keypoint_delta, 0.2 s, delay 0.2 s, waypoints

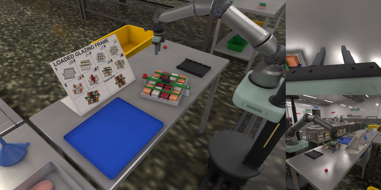R 94 662 1232, 0 100 0, 36 0 93, 43. Base. Camera 749, -1 65 76, 100 1 0

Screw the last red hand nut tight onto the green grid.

R508502522509500498492500503 B500501500
